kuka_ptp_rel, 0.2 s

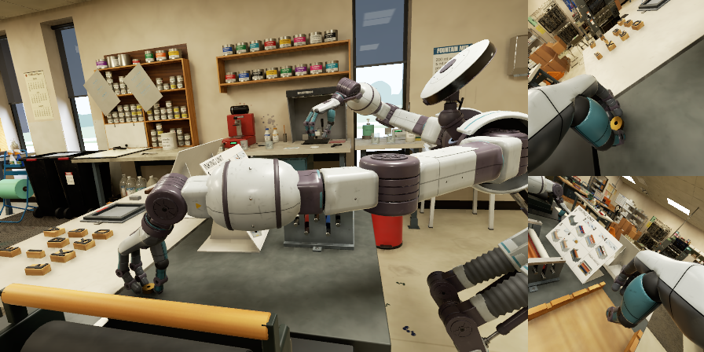R joints 144 67 -78 126 87 -64 33, 647 -168 259, 21 14 -97, 81 53 25, 36, tips 21 30 153, 30 86 154, 6 86 154. L joints 128 51 -90 37 102 -56 -21, 964 672 12, 0 0 -100, -100 5 0, 29, tips 21 -32 153, 34 -81 155, 9 -83 154. Torso joints 278. Base. Camera 495 1222 401, 28 -93 -22, -96 -27 -8

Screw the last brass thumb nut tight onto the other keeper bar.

R: GRIP(35.9)
L: PTP_REL {A1 0.02, A2 0.04, A3 -0.01, A4 0.08, A5 -0.03, A6 0.01, A7 0.05}
L: GRIP(21.6)
L: SET_thumb({thumb_x -0.1, thumb_y -3.6, thumb_z 0.1})
L: SET_index({index_x 0.0, index_y 3.4, index_z 0.1})
L: SET_middle({middle_x 0.0, middle_y 3.2, middle_z 1.0})
